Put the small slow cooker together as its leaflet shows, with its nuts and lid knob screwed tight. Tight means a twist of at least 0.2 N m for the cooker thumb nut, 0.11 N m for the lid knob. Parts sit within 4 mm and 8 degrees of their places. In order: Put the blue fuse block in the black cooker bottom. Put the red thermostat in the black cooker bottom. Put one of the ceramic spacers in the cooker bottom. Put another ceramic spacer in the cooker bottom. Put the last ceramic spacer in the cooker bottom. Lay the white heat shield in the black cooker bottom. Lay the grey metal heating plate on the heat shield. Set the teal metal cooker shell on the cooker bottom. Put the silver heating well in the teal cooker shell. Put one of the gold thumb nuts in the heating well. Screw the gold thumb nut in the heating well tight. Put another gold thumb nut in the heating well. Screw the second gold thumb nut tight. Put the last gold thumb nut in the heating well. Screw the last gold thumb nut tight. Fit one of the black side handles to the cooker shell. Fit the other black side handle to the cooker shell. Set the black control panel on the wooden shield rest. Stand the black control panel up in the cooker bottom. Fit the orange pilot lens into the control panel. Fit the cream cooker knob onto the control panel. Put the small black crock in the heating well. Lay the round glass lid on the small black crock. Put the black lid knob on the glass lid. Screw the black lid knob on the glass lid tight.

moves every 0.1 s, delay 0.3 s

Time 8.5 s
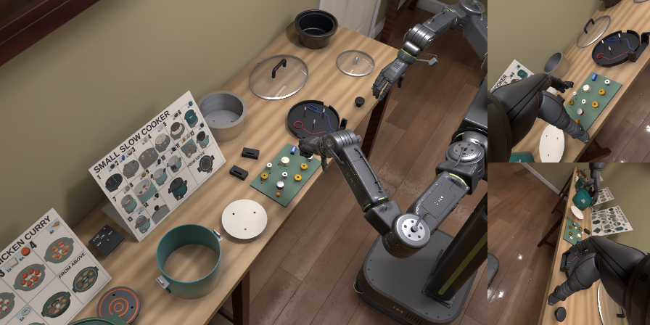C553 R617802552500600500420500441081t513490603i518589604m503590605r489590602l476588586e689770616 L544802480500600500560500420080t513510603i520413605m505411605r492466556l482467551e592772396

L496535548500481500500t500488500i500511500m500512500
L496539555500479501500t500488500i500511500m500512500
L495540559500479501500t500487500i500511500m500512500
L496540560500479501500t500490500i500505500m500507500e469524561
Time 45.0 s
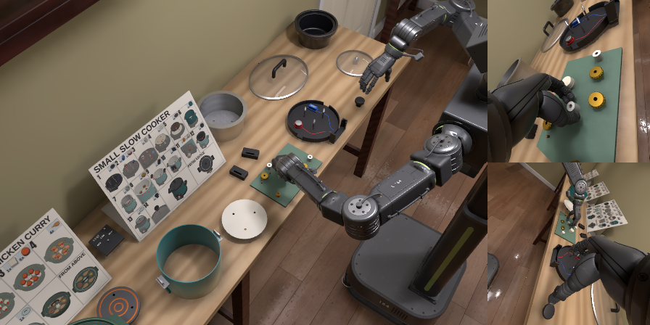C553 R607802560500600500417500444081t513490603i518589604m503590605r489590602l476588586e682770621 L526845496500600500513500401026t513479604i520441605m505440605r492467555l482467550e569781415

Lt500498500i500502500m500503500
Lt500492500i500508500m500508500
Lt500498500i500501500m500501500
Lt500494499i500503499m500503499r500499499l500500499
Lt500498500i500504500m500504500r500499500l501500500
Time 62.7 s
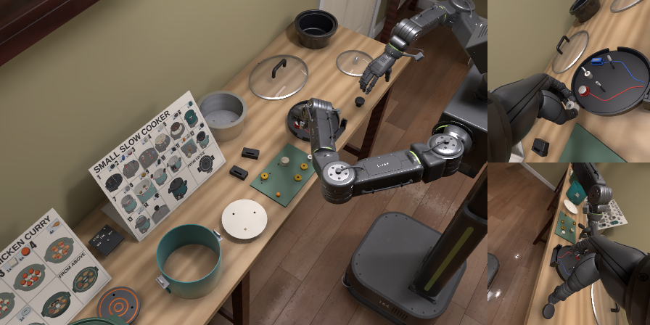C553 R607802560500600500417500444081t513490603i518589604m503590605r489590602l476588586e682770621 L547827542499600500532500405011t512472604i520449605m505447605r491464547l482465543e555778446

L506508504
hold
hold
L501500499501500500500
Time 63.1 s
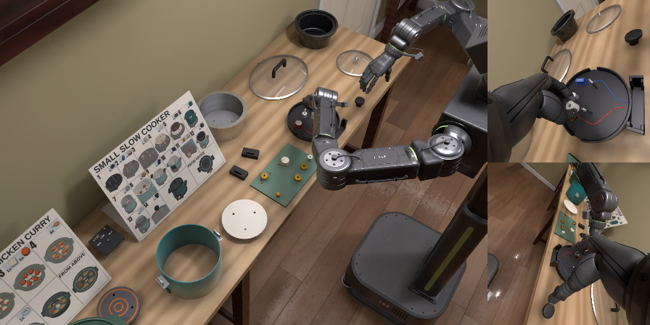C553 R607802560500600500417500444081t513490603i518589604m503590605r489590602l476588586e682770621 L555828550500600500516500401011t512472604i520449605m505447605r491464547l482465543e554779453

hold
hold
Lm501505497
L502501499501500500500
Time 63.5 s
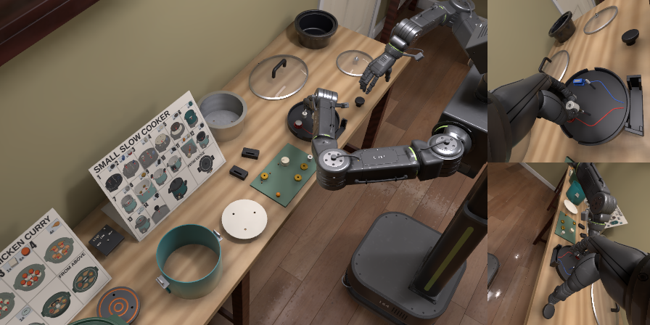C553 R607802560500600500417500444081t513490603i518589604m503590605r489590602l476588586e682770621 L555829550500600500516500401011t512472604i520449605m505447605r491464547l482465543e554779452

L503503498502500500500
L503505498
L502506498
L501506499
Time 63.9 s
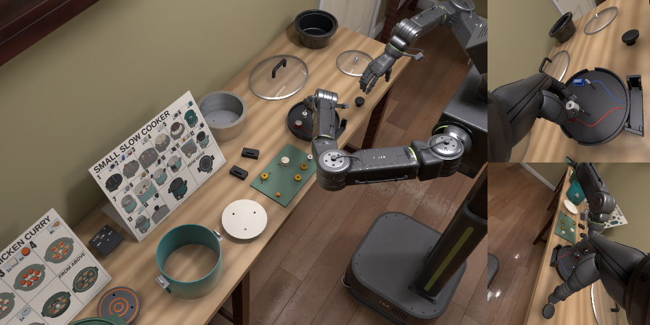C553 R607802560500600500417500444081t513490603i518589604m503590605r489590602l476588586e682770621 L555829550500600501516501401011t512472604i520449605m506447604r491464547l482465543e554780452

L501506499
L501507500
L501507500
L501507500
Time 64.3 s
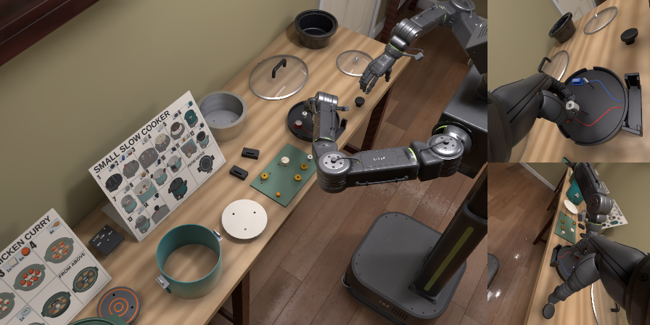C553 R607802560500600500417500444081t513490603i518589604m503590605r489590602l476588586e682770621 L555831550500600502516502401011t512472604i520449605m506447604r491464547l482465543e554781451

L501506499
L501506499
L501506499
L501507499
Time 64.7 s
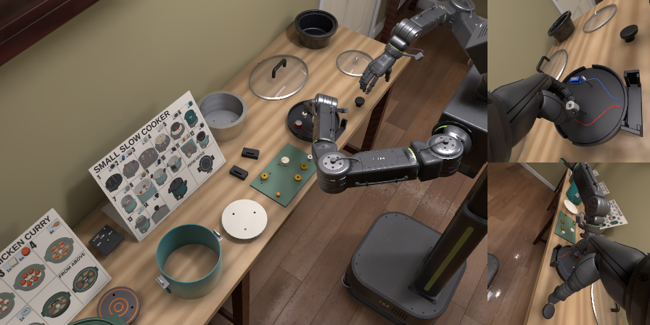C553 R607802560500600500417500444081t513490603i518589604m503590605r489590602l476588586e682770621 L555834550500600502516502401011t512472604i520449605m506447604r491464547l482465543e555782451

L501507500
L501507500
L501507500
L501507499
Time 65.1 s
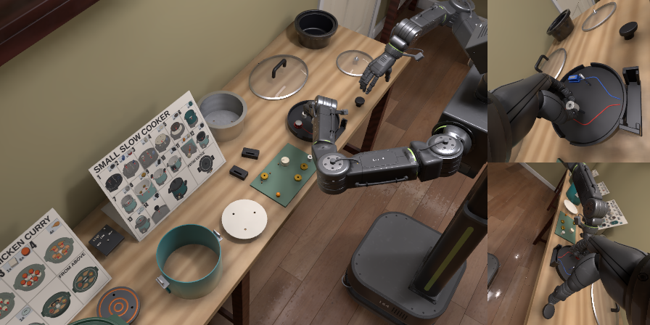C553 R607802560500600500417500444081t513490603i518589604m503590605r489590602l476588586e682770621 L555836550500600502516502401011t512472604i520449605m506447604r491464547l482465543e555783452

L501506499
L501506499
L501506499
L501507500m499504499
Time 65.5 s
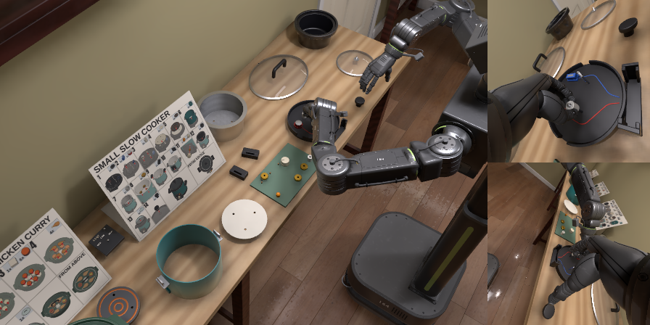C553 R607802560500600500417500444081t513490603i518589604m503590605r489590602l476588586e682770621 L555838550500600502516502401011t512472604i520449605m506447604r491464547l482465543e555784452

L501507500
L501507500
L501507499
L501507499
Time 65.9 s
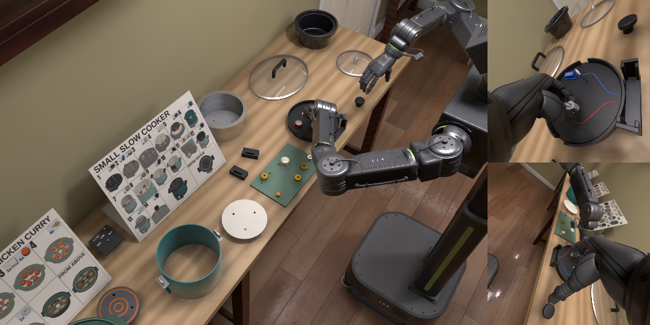C553 R607802560500600500417500444081t513490603i518589604m503590605r489590602l476588586e682770621 L555841550500600502516502401011t512472604i520449605m505447605r491464547l482465543e555785452

L501506499
L501506500
L501506500
hold
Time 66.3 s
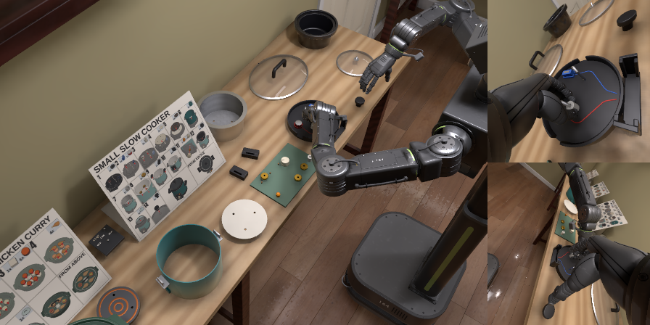C553 R607802560500600500417500444081t513490603i518589604m503590605r489590602l476588586e682770621 L555843550500600502516502401011t512472604i520449605m505447605r491464547l482465543e555786452

L501503499
hold
L501501499
L501500500
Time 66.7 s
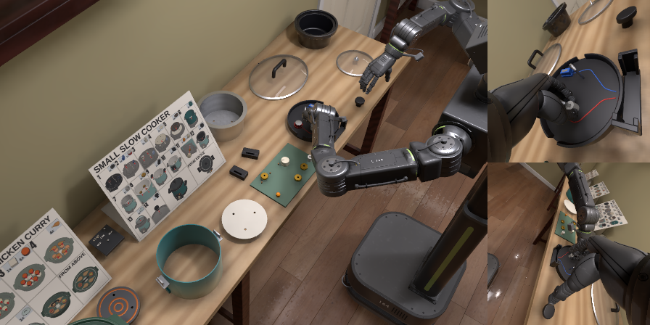C553 R607802560500600500417500444081t513490603i518589604m503590605r489590602l476588586e682770621 L555844550500600503516502401011t512472604i520449605m505447605r491464547l482465543e555787452

hold
hold
L501500499
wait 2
Lt501491498
Lt500496499i500502499m500502499
Lt500501500i500499500m500499500
hold
Lt500502500i500498500m500498500
Lt500502500i500498500m500498500
Lt500504500i500496500m500496500
Lt501505500i500494500m500496500r500501503l500501503
Lt501505500
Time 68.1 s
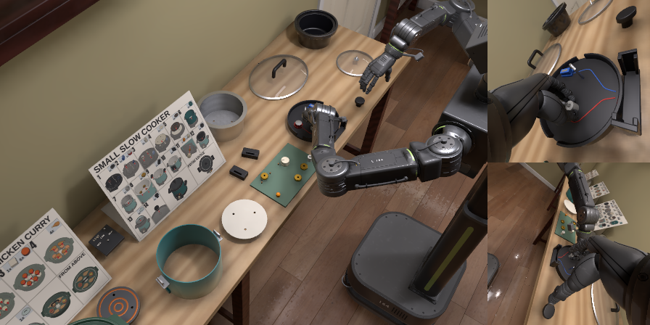C553 R607802560500600500417500444081t513490603i518589604m503590605r489590602l476588586e682770621 L555844550500600502516502401016t512474604i520447605m505445605r491464547l482465543e555787452

Lr500502506l501502505
Lr500501503l500500503
Ll500500503
Lr500500502
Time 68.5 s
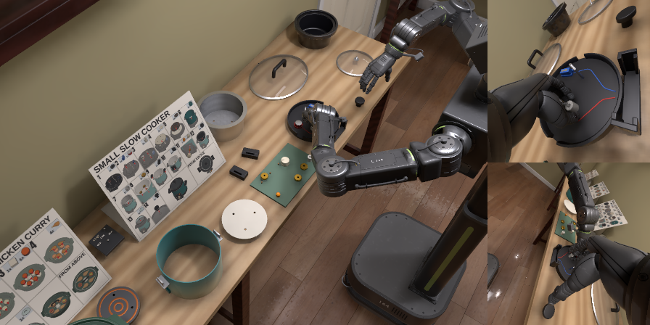C553 R607802560500600500417500444081t513490603i518589604m503590605r489590602l476588586e682770621 L555844550500600502516502401026t513480604i520441605m505441605r491466550l482466546e555787452

L501490499r501501502
L501477499i500499500r500500502l501500501
L500464492r500500502
L498458481l501501501
L495466463500501500500
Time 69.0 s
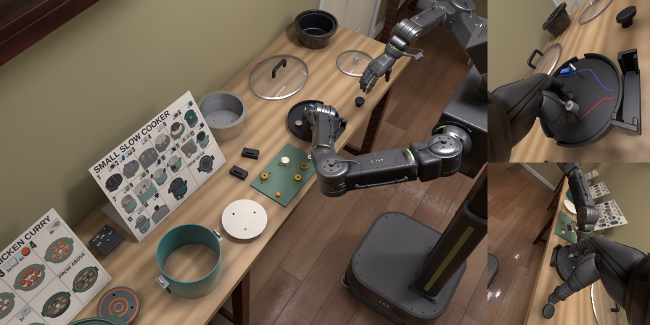C553 R607802560500600500417500444081t513490603i518589604m503590605r489590602l476588586e682770621 L555843550500600502516502401026t513480604i520441605m505441605r492467554l481466549e555786452

L492481447499501500500
L490494435
L489500430499501500500
L489502429499501500500
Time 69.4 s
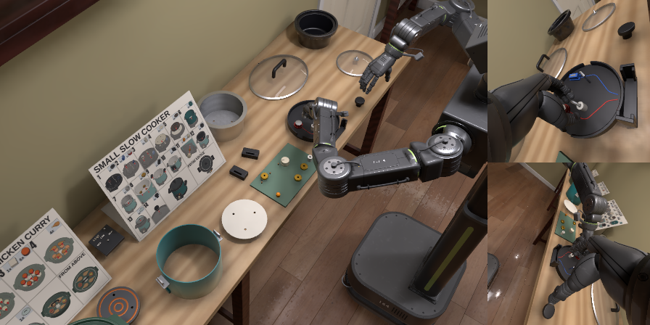C553 R607802560500600500417500444081t513490603i518589604m503590605r489590602l476588586e682770621 L554832543500600502515502401027t513480604i520440605m505441605r492467555l482467550e556781442

L490504430498501500500
L492510444
L495518461
L498518479499501499500
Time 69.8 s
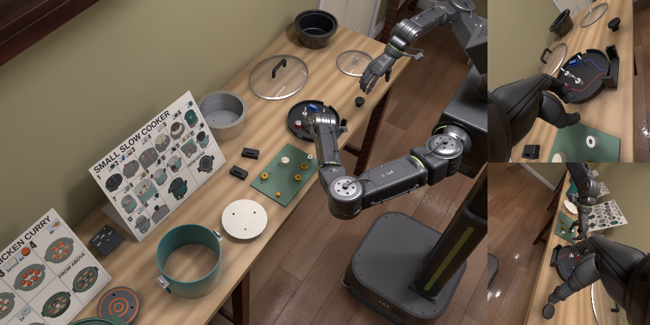C553 R607802560500600500417500444081t513490603i518589604m503590605r489590602l476588586e682771621 L551832522499600502514502401027t513480604i520440605m505441605r492467555l482467550e563779422

L499513491
hold
hold
hold
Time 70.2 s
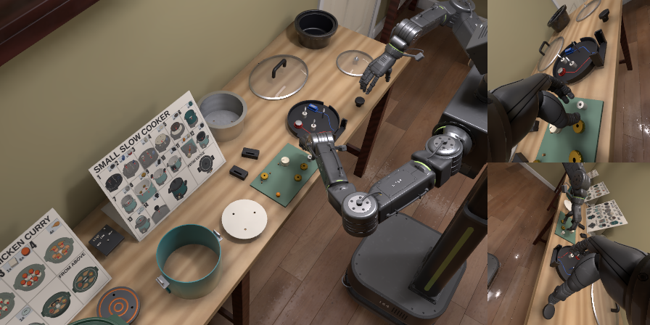C553 R607802560500600500417500444081t513490603i518589604m503590605r489590602l476588586e682771621 L549836510500600501514501401027t513480604i520440605m505441605r492467555l482467550e568779415

hold
L502504507
L503509514499500501500e490502516
L503515516
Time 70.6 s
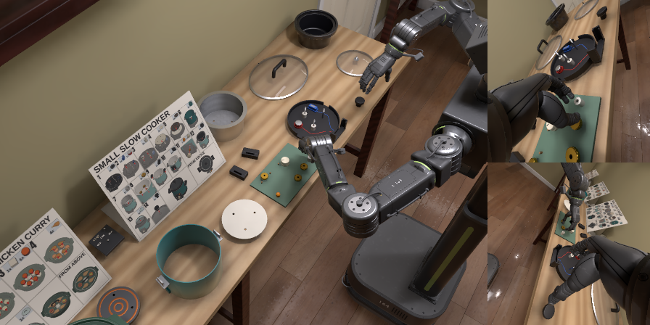C553 R607802560500600500417500444081t513490603i518589604m503590605r489590602l476588586e682771621 L549837509500600500513500401027t513480604i520440605m505441605r492467555l482467550e568779415

L502517513
L502518507
L502515503
L502510500
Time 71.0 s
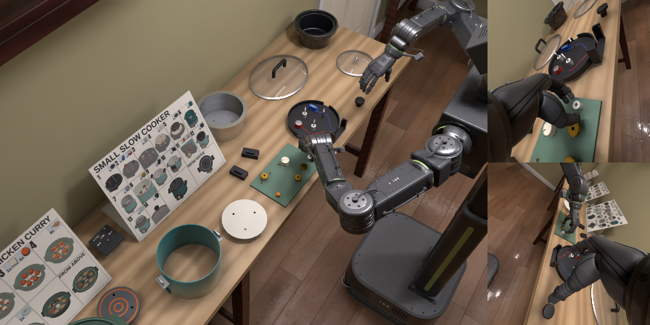C553 R607802560500600500417500444081t513490603i518589604m503590605r489590602l476588586e682770621 L549841514500600499513499401027t513480604i520440605m505441605r492467555l482467550e565780419

L501505500
hold
hold
hold
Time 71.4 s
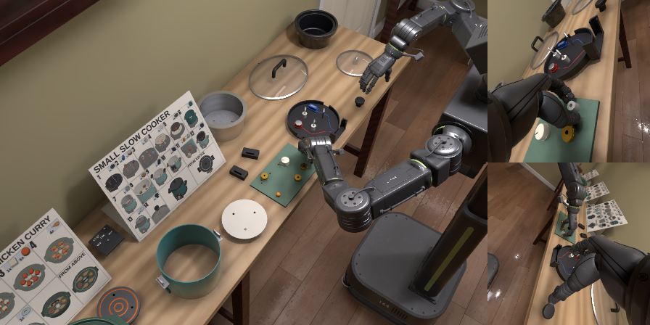C553 R607802560500600500417500444081t513490603i518589604m503590605r489590602l476588586e682770621 L549845514500600500513500401027t513480604i520440605m505441605r492467555l482467550e565782421

hold
Lt500496500i500504500m501505500
Lt500491500i500509500m501509500
Lt500498500i500500501m500501500
Lt501493499i499502500m500502499r500499498l500500498
Lt500499500i500503500m500504500r500499500l500500501
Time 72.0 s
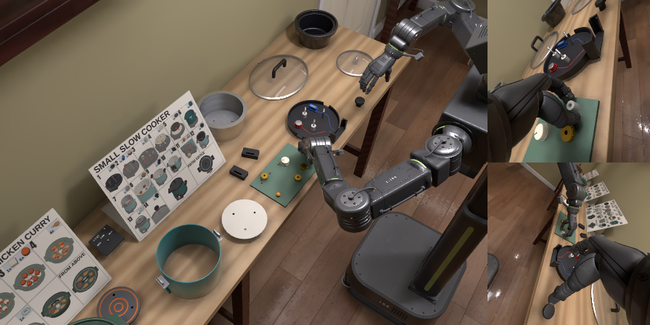C553 R607802560500600500417500444081t513490603i518589604m503590605r489590602l476588586e682770621 L549845514499600500513500401023t513478604i520442605m505443605r492467555l482467550e565782421

Lt500498501m500504501r500500501l500500501
Lt500503501i500505500m500499501l500500501
Lt500498499i500500499m500500499
Lt501492497i499501499m500502498r500500498l500500498
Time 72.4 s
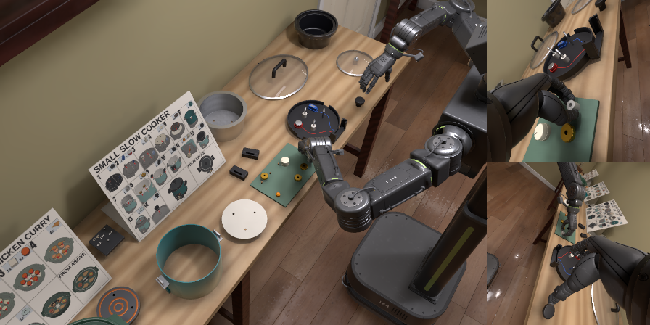C553 R607802560500600500417500444081t513490603i518589604m503590605r489590602l476588586e682770621 L549845514499600500513500401014t513474604i520446605m506448605r492466555l482467550e565782421

Lt501490497m500504498l501500498
Lt501494499m500502500r500500497
Lt500495499i500503499m499503499l501500498
Lr500500498
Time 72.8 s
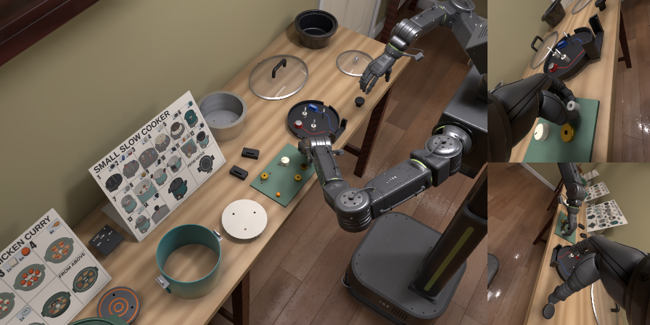C553 R607802560500600500417500444081t513490603i518589604m503590605r489590602l476588586e682771621 L549845514499600500513500401013t513473604i520447605m506448605r492466555l482467549e565782421

Lt500494498i500504499m500504498r500500498l500500498
Lr500500498l500500498
hold
Lm500503499r500500498l500499498
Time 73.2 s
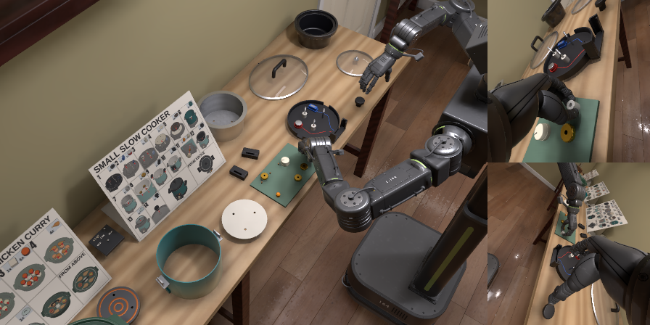C553 R607802560500600500417500444081t513490603i518589604m503590605r489590602l476588586e682770621 L549845514499600500513500401012t513472604i520447605m505448605r492466552l483467547e565782421

L503493503
L505482508500502500500
L511474522500506500500r500499498l500499499
L517472540500513500500
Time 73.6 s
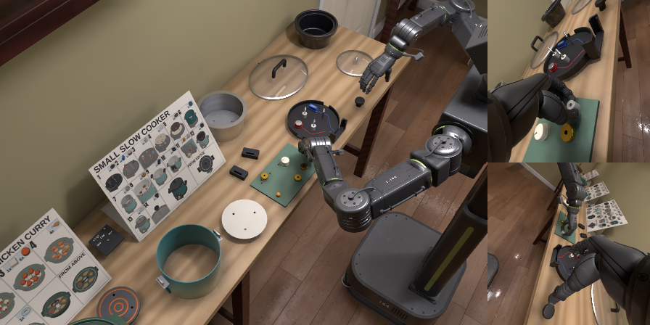C553 R607802560500600500417500444081t513490603i518589604m503590605r489590602l476588586e682770621 L549845514499600500513500401012t513472604i520448605m506448605r492467550l482467545e565782421

L521472555500519500500
L521472564500523500500
L520470567501524500500r500499499e479494568
L520469568501523500500t500493498m500504499
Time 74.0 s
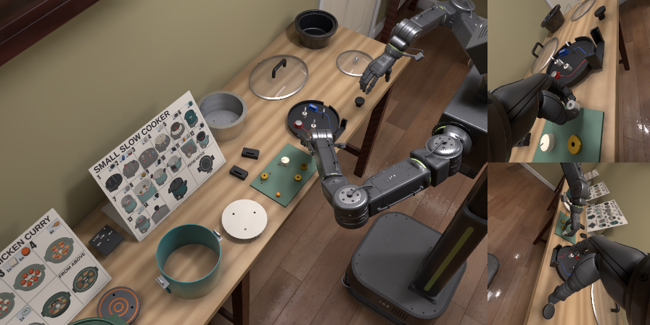C553 R607802560500600500417500444081t513490603i518589604m503590605r489590602l476588586e682770621 L552838522500600499505499400012t513472604i520447605m505448605r492466548l482466544e560781429

L522472568501521500500t500491498i499504499l500499499
L523479568501518500500t500490497i499505499m500505498r499499499
L522491560501514500500
L518503546501510501500m499506498
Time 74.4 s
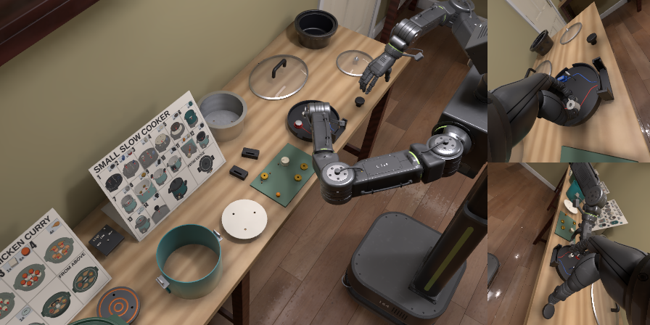C553 R607802560500600500417500444081t513490603i518589604m503590605r489590602l476588586e682771621 L558830543500600500480499402012t513472604i520447605m506448605r492465547l482465544e554779450

L512510529
L507509514
hold
Lt500494498i499504499m500503498
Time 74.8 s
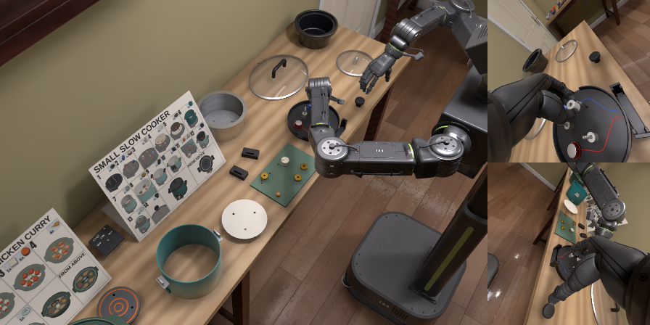C553 R607802560500600500417500444081t513490603i518589604m503590605r489590602l476588586e682771621 L564827562500600500465499406011t513472604i520448605m505449605r491464547l482464543e554781467

hold
hold
Lm500503499r500500501
hold
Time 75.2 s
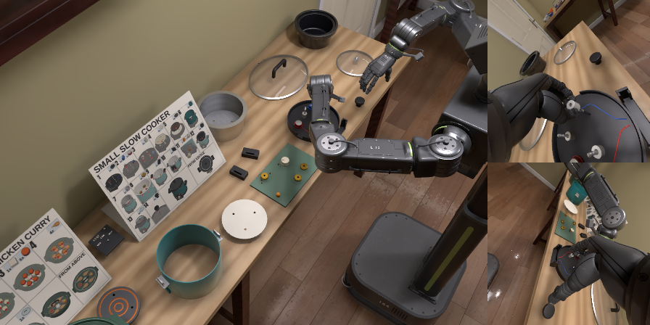C553 R607802560500600500417500444081t513490603i518589604m503590605r489590602l476588586e682771621 L565829564499600500464500407011t513472604i520448605m505449605r491464547l481464543e555781469

hold
L500499498
hold
hold
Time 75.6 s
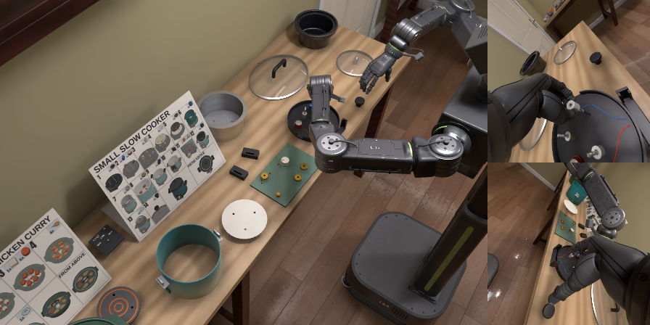C553 R607802560500600500417500444081t513490603i518589604m503590605r489590602l476588586e682771621 L565829564499600500464500407012t513472604i520448605m505449605r491464547l482464543e555782469

hold
L501500499
hold
hold
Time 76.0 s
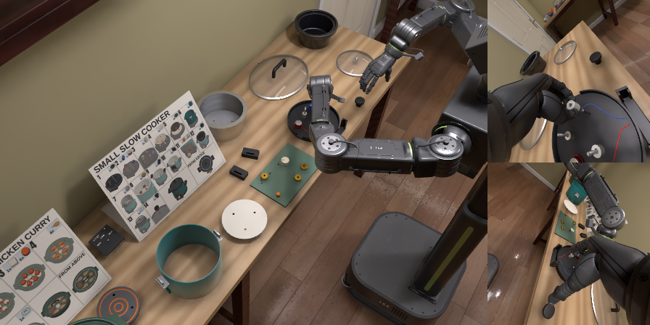C553 R607802560500600500417500444081t513490603i518589604m503590605r489590602l476588586e682771621 L565829564499600500464500407011t513472604i520448605m505449605r491464548l482464543e555781469

L500501499500500499500
L500503499500500496500
L500505499
L500506499501500497500
L500507499
L501507499
L501507499
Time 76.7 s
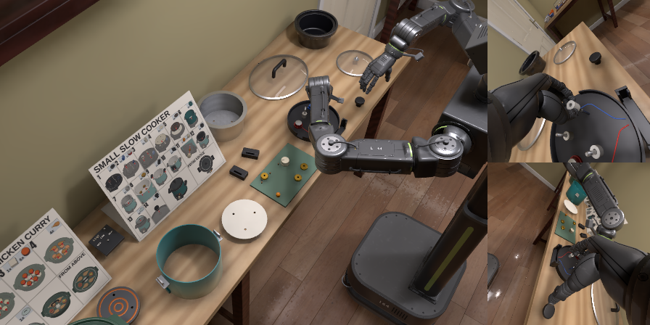C553 R607802560500600500417500444081t513490603i518589604m503590605r489590602l476588586e682771621 L565830564502600500464501407011t513472604i520448605m505449605r491464548l482464543e555783469

L501507499
L501507499
L501507499
L501507499
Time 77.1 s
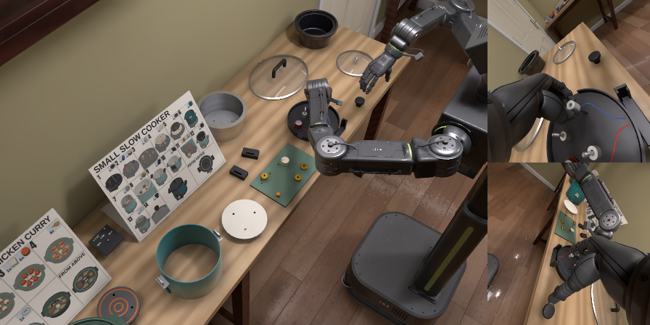C553 R607802560500600500417500444081t513490603i518589604m503590605r489590602l476588586e682771621 L565832564503600501464502407011t513472604i520448605m505449605r491464548l482464543e555785468

L501507499
L501507499
L501507499e501502503
L501507499e501502503
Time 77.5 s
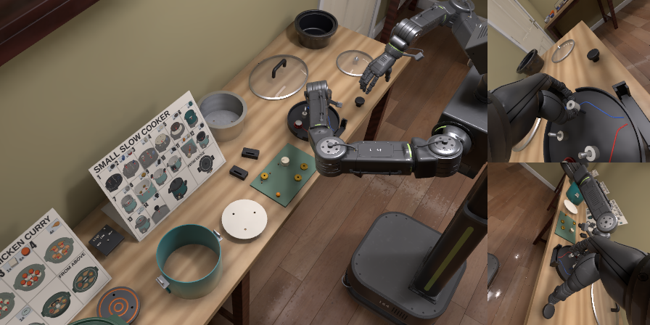C553 R607802560500600500417500444081t513490603i518589604m503590605r489590602l476588586e682771621 L565835564503600501464502407011t513472604i520448605m505448605r491464548l482464543e555786468

L500507499e501502503
L501507499e501503503
L501507499e501504503
L501507499e501504502
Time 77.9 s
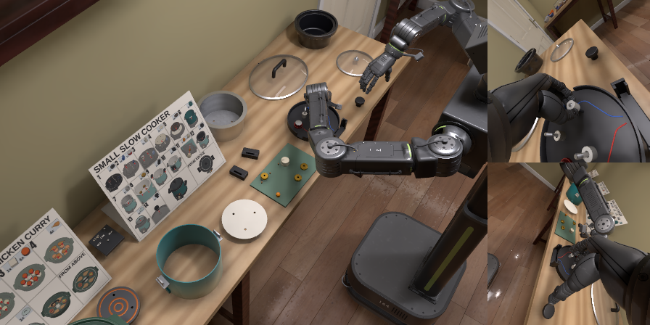C553 R607802560500600500417500444081t513490603i518589604m503590605r489590602l476588586e682770621 L565837564503600501464502407011t513472604i520448605m505448605r491464548l482464543e555786469

L501507499e501504502
L500507499500500500500
L501507499
L501507499
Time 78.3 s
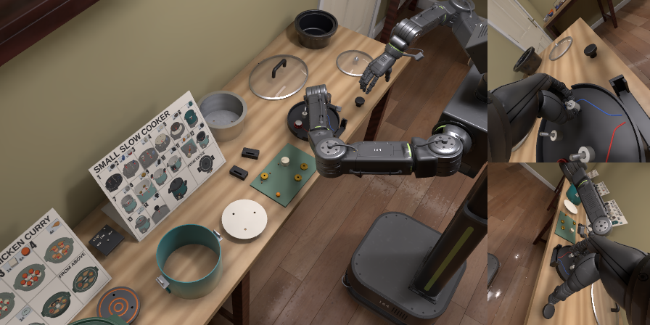C553 R607802560500600500417500444081t513490603i518589604m503590605r489590602l476588586e682770621 L565840564503600501464502407012t513472604i520448605m505448605r491464548l482464543e556787469

L501507499
L501507499
L501507499
L501506499
